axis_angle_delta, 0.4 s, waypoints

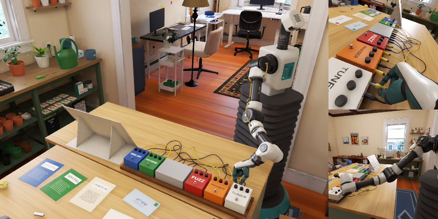R 423 -614 49, 24 -27 -93, -85 -52 -7, 0, tips 15 37 124, 16 58 125, 7 44 66, -10 41 59, -21 40 53. Base. Camera 1219 -1416 1051, -79 38 -48, 44 90 0

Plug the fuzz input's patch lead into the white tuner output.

position: 0.3 -0.3 0.0; rotation: 0.90 0.43 0.05 0.4; thumb: 0.4 3.1 -1.6; index: 0.7 -3.2 -1.7; middle: 0.0 0.0 -0.3; ring: 0.0 0.0 -0.2; little: 0.0 0.1 -0.2
base: 0.0 0.0 0.0
